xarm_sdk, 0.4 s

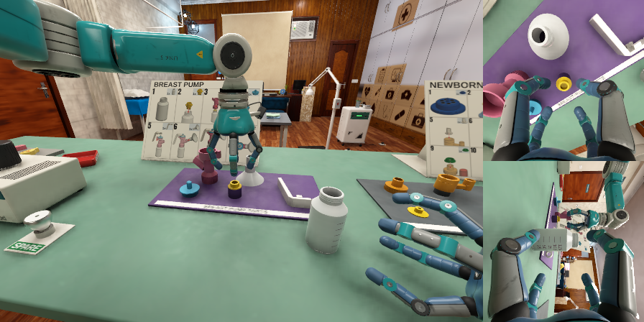R 420 4 68, 18 98 -5, 70 -9 70, 93, tips 0 -53 123, 52 0 123, 0 53 123, -52 0 123. L 461 294 82, 0 0 -100, 57 -82 0, 55, tips 0 34 123, 34 0 123, 0 -35 123, -34 0 123. Base. Head 36 23. Camera 152 54 257, 75 53 -39, 58 -81 0
right.set_servo_cartesian([420.5, 3.5, 68.0, 94.1, -45.1, 166.7])
right.set_gripper_position(624)
right.move_thumb(0.0, -53.5, 123.2)
right.move_index(52.5, 0.0, 123.2)
right.move_middle(0.0, 52.6, 123.2)
right.move_ring(-52.5, 0.0, 123.2)
left.set_servo_cartesian([461.5, 293.8, 82.2, 179.8, -0.2, 35.1])
left.set_gripper_position(372)
left.move_thumb(0.0, 33.9, 123.4)
left.move_index(34.2, 0.0, 123.3)
left.move_middle(0.0, -34.7, 123.5)
left.move_ring(-33.8, 0.0, 122.9)
base.move(0.0, 0.0, 0.0)
head.move(35.5, 23.0)

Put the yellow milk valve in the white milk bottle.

right.set_servo_cartesian([427.1, 29.9, 58.1, 94.1, -45.1, 166.7])
right.set_gripper_position(627)
right.move_thumb(0.0, -53.3, 123.2)
right.move_index(52.7, 0.0, 123.1)
right.move_middle(0.0, 52.4, 123.1)
right.move_ring(-52.7, 0.0, 123.1)
left.set_servo_cartesian([459.9, 293.5, 67.1, 179.8, -0.2, 34.9])
left.set_gripper_position(313)
left.move_thumb(0.0, 30.0, 122.4)
left.move_index(29.2, 0.0, 122.3)
left.move_middle(0.0, -29.7, 122.5)
left.move_ring(-29.9, 0.0, 121.9)
head.move(35.4, 23.0)
